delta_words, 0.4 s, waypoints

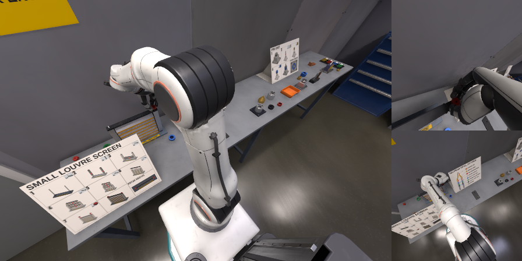R -244 546 602, -1 100 1, 29 0 96, 17, tips 21 48 176, 34 83 178, 9 90 177, -15 61 79, -31 60 72. Base. Head -34 52. Camera 778, 0 79 62, 100 0 0

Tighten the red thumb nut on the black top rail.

R away 2 tipnear 1 cw 26 tipright 1 close 15t501515495i498491497m500495498r500500500l501500501 B500500500
